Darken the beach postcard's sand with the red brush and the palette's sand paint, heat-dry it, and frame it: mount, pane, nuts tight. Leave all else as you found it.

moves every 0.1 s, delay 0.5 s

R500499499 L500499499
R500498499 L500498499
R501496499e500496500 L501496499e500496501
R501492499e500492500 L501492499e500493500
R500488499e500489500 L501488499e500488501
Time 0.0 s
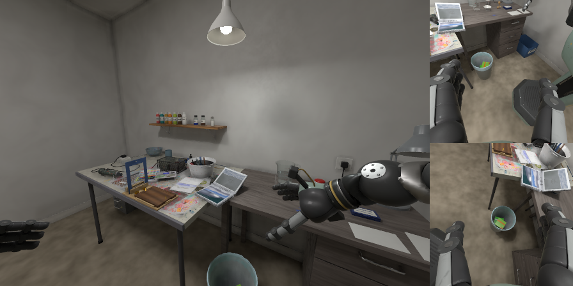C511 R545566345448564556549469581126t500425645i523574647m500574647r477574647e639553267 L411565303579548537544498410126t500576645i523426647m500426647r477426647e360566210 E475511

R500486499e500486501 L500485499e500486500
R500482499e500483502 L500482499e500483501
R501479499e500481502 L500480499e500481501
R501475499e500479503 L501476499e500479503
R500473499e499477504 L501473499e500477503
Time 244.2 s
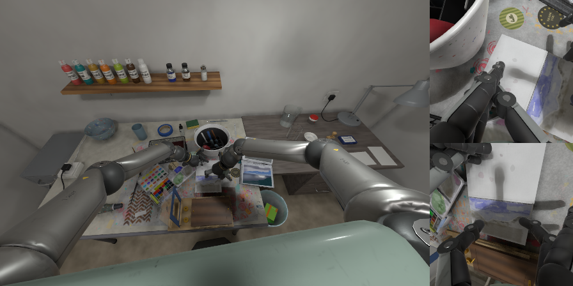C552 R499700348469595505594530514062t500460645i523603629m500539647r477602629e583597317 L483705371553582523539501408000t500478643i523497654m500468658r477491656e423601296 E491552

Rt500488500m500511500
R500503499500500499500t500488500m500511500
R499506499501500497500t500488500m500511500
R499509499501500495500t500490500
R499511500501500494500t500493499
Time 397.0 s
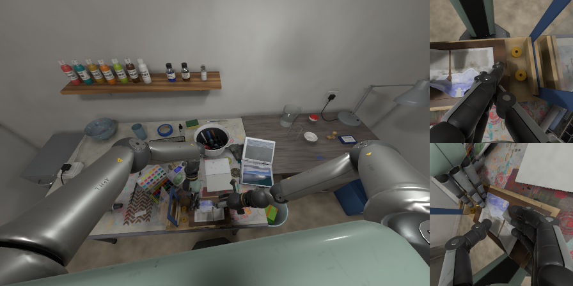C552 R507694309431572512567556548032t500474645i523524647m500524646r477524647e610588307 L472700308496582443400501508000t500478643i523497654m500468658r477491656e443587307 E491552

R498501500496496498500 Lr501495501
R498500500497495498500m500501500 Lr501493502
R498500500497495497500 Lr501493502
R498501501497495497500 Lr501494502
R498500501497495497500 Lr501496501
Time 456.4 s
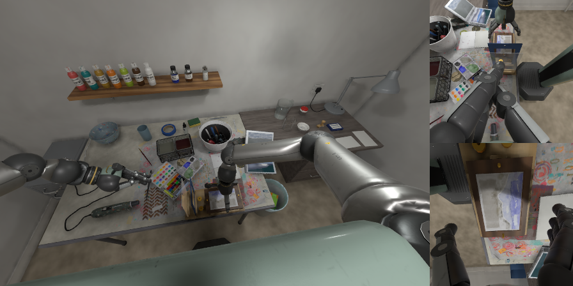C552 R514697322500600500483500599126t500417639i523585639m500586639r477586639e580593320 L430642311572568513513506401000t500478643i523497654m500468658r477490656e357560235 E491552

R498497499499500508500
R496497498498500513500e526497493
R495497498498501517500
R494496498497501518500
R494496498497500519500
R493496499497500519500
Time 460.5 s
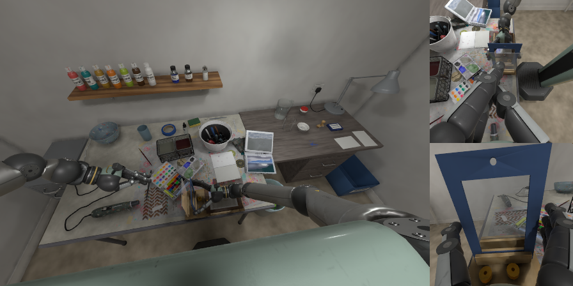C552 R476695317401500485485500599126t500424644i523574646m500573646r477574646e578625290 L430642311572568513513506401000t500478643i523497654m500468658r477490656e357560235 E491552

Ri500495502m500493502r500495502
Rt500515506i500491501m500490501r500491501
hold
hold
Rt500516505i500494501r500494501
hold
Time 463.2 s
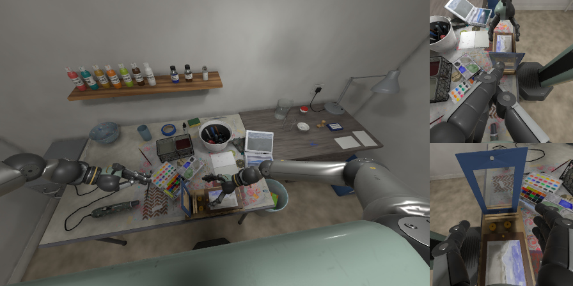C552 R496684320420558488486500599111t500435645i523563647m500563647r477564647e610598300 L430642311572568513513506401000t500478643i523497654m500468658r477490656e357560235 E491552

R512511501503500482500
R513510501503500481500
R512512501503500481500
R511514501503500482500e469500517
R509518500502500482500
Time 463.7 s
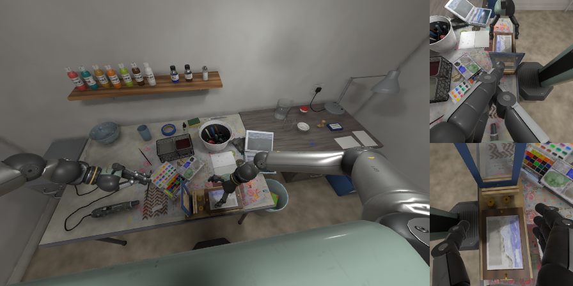C552 R504690321447584492485500599111t500434645i523563647m500563647r477564646e605593307 L430642311572568513513506401000t500478643i523497654m500468658r477490656e357560235 E491552

R508522501502499482500
R506523500502499485500
R505519500502500488500
R504511500502500492500
hold
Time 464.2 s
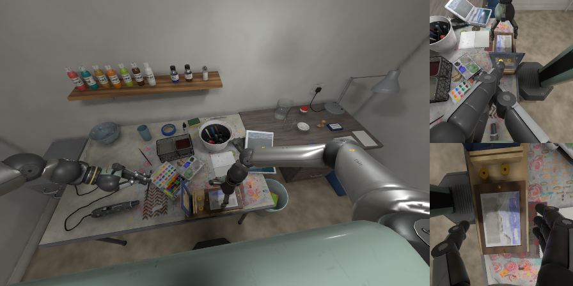C552 R511698322478598497486500599111t500434645i523563647m500563647r477564646e591594315 L430642311572568513513506401000t500478643i523497654m500468658r477490656e357560235 E491552

R501500499
hold
hold
hold
R499492498499500505500t500498500i500503500m500503500r500502500
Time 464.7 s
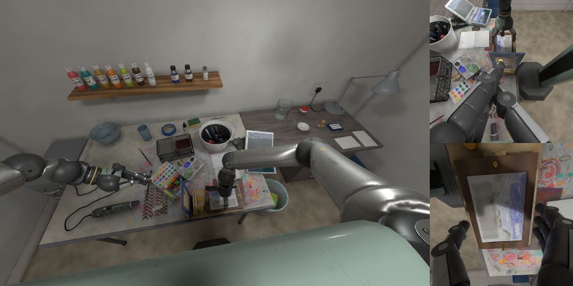C552 R514707323500600500485500599111t500434645i523563647m500563647r477564646e579598317 L430642311572568513513506401000t500478643i523497654m500468658r477490656e358560234 E491552

R497484498498500510500i500502500m500502500
R496480498498500514500t500495500i500505500m500505500r500505500
R494480496498500516500t500499500i500501500m500501500r500501500
R494484496497500518500t500497500i500503500m500503500r500503500
R493489498497500519500t500494500i500506500m500506500r500505500e529496487
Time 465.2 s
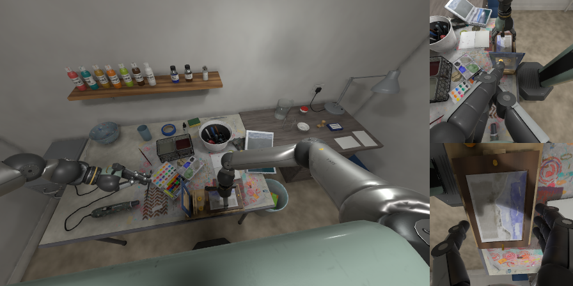C552 R514707323499600500485500599112t500434645i523564647m500564647r477564646e578598317 L430642311572568513513506401000t500478643i523497654m500468658r477490656e358560234 E491552

R493493498497500518500t500493499i500509498m500509498r500509498e525498487
R492495497497500518500t500490496i500510496m500510496r500510496e522502485
R492495497498500518500t500489494i500510494m500510494r500511494e519504485
R493494498498501519500t500487493i500511494m500511494r500511494e517504485
R493494497497501519500i500508495
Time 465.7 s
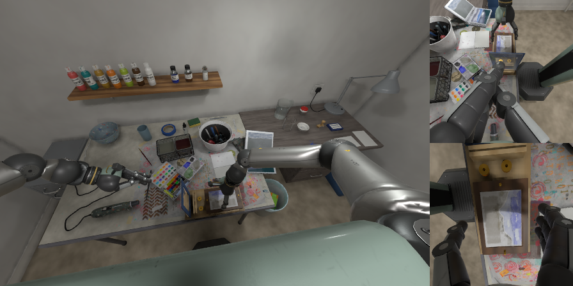C552 R509698322468595495485500599124t500428645i523571647m500571647r477570646e597594312 L430642311572568513513506401000t500478643i523497654m500468658r477490656e357560235 E491552

R493495497497500519500
R491497497498500518500
R489497497498500518500
R488498496497500518500
R487499496497500518500
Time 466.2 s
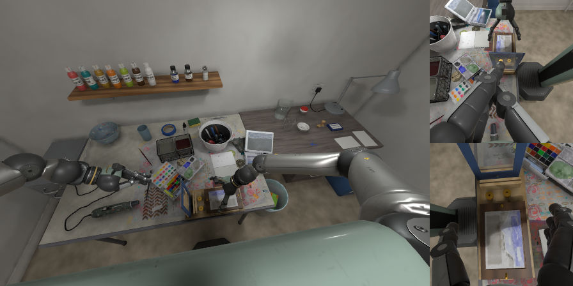C552 R504694320439579491485500599126t500414639i523585640m500585640r477585640e607596304 L430642311572568513513506401000t500478643i523497654m500468658r477490656e357560235 E491552

R484501496497501519500
R483502496498501518500
R481503495498500518500
R480503496497500518500
R480504496497501518500
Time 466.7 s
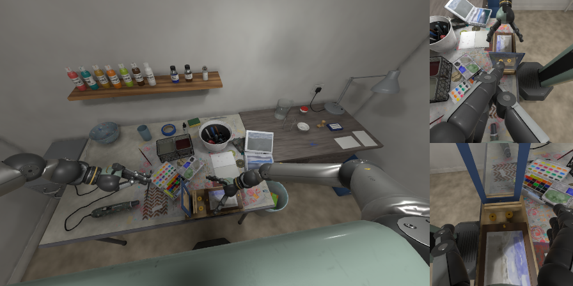C552 R497693319417553487484500599126t500411637i523587638m500587639r477587639e607603298 L430642311572568513513506401000t500478643i523497654m500468658r477490656e357560235 E491552

R480504495498501518500
R483503494498500515500
R488501496499500510500
R494501498500500506500
R499500499500500502500
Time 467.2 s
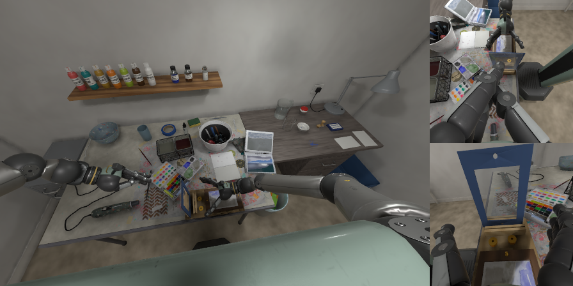C552 R487694317404525485485500599126t500411637i523587638m500587639r477587639e599613294 L430642311572568513513506401000t500478643i523497654m500468658r477490656e357560235 E491552

hold
hold
R495500500500501500500t500501500i500499500m500499500
R488500500500501499500
R483500500500502498500t500497498i500503498m500503498r500503498
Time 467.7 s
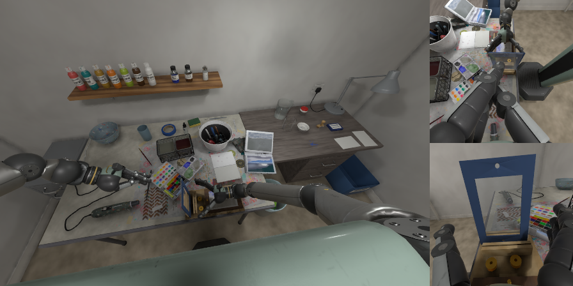C552 R480695315401505485485500599126t500411637i523587638m500587639r477587639e585623290 L430642311572568513513506401000t500478643i523497654m500468658r477490656e358560235 E491552

R481500501t500499499i500502499m500502499r500501499
R481501499500501499500t500496497i500505497m500505496r500504497
R484501499t500494495i500506496m500506495r500506496
R489500498
R493499499
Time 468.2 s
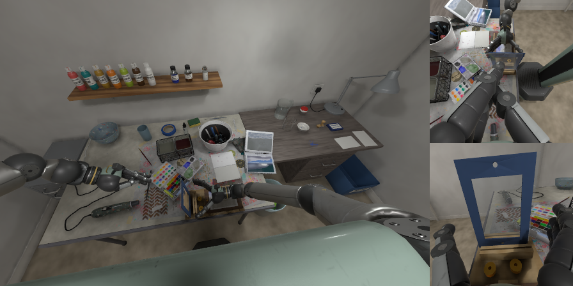C552 R477695316401506486486500599126t500412637i523586639m500586639r477587639e583623290 L430642311572568513513506401000t500478643i523497654m500468658r477490656e357560235 E491552

R497499499
hold
hold
Rt500502502i500498501m500498502r500499500
Rt500506504i500495503m500494504r500496502
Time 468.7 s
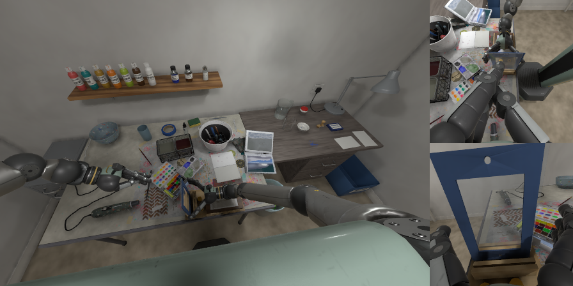C552 R468696315401507487487500599126t500405632i523593634m500593634r477593634e577625290 L430642311572568513513506401000t500478643i523497654m500468658r477490656e358560235 E491552

Rt500509507i500492506m500491507r500493505
Rt500511508i500490508m500489508r500490507
Rt500511508i500488508m500488508r500489508
Rt500512507i500488507m500488506r500488507
Rt500513506i500488505m500488504r500488506
Rt500513504i500488503m500488502r500488504
Rt500509502i500489501m500493501r500489502
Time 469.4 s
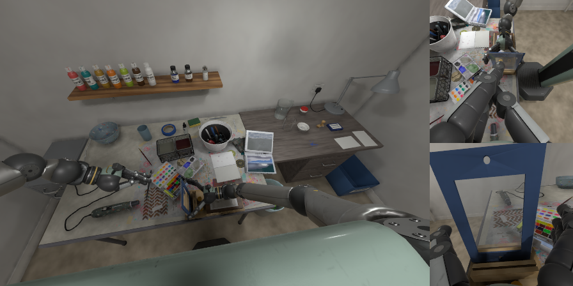C552 R467696315401507487487500599126t500410636i523588638m500587639r477589637e577625290 L430642311572568513513506401000t500478643i523497654m500468658r477490656e358560235 E491552

Rt500494498i500499501m500498501r500498501
Rt500500501i500498502m500496502r500499501
Rt500508504i500496503m500495503r500497502
Rt500512505i500492503m500492503r500492503
Rm500492502
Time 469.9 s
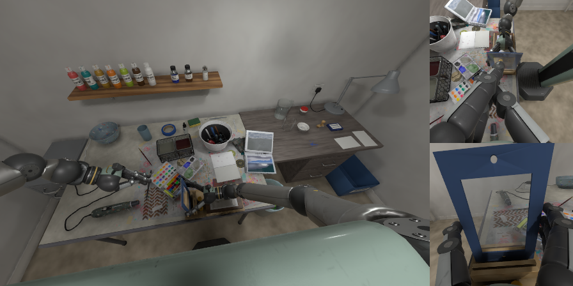C552 R467696315401507487487500599126t500424643i523572646m500572646r477572646e577625290 L430642311572568513513506401000t500478643i523497654m500468658r477490656e358560235 E491552

Rt500514505i500489501m500488501r500490501
Ri500490501m500489501r500491501
Rr500492501
Ri500493502m500491502
hold
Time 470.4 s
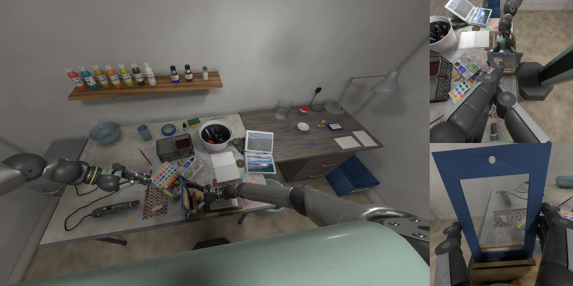C552 R467696315401507487487500599126t500422643i523570648m500570647r477570647e577625290 L430642311572568513513506401000t500478643i523497654m500468658r477490656e357560235 E491552

hold
R501496499
R501492499
R502488499
R503485500e513493505
R504482500e515492506
R504480500e516492504
R504482500e513493502
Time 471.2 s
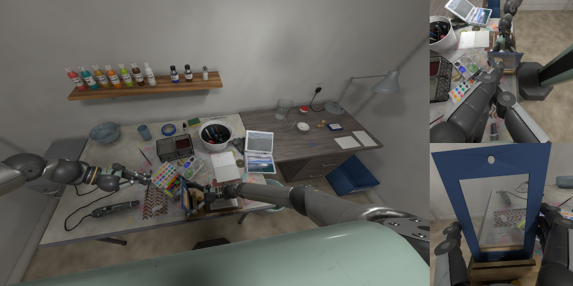C552 R468695315401507487487500599126t500421643i523568647m500568646r477568647e579625290 L430642311572568513513506401000t500478643i523497654m500468658r477490656e358560235 E491552

R504487499e509495502
R503492499
hold
hold
hold
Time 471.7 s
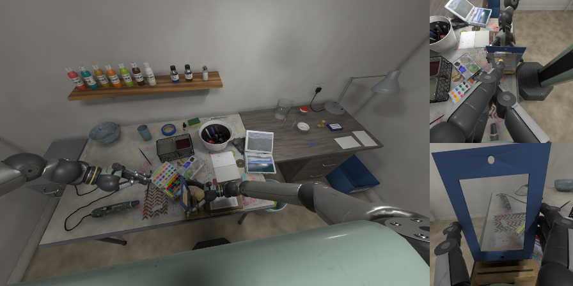C552 R469686316401508487487500599126t500421643i523568647m500568646r477568647e587621292 L430642311572568513513506401000t500478643i523497654m500468658r477490656e357560235 E491552

R509499501
R518498502
R525498504501500497500
R528497504501500493500
R527497504502499488500
R524497503502499484500
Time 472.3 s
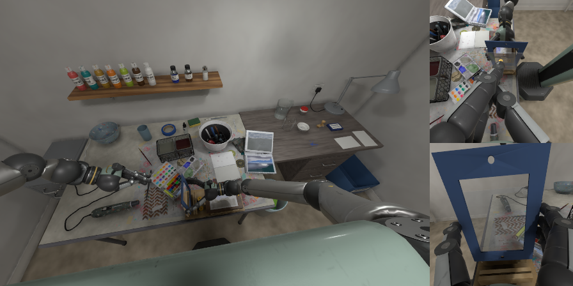C552 R470683316401507487487500599126t500421643i523568647m500568646r477568647e589620292 L430642311572568513513506401000t500478643i523497654m500468658r477490656e358560235 E491552

R522497503502499482500
R522498502502499482500e519473513
R521499502503499482500e514475513
R520500502503499482500
R518502502502499482500
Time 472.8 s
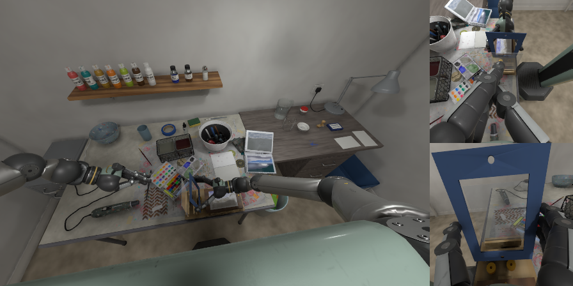C552 R482683318403521487487500599126t500421643i523568647m500568646r477568647e602611294 L430642311572568513513506401000t500478643i523497654m500468658r477490656e357560235 E491552

R517504502502499482500
R515506502503499482500
R514508501503499482500
R513509501502500481500
R512510501503500481500
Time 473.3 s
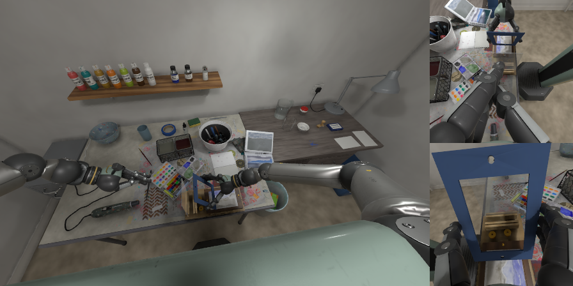C552 R493683320414550488486500599126t500421643i523568647m500568646r477568647e609601299 L430642311572568513513506401000t500478643i523497654m500468658r477490656e357560235 E491552

R512511501503500482500
R512511500503499482500e481495517
R512510501503499482500t500513505m500490502r500492502
R512510502503500482500
R512513501502500482500
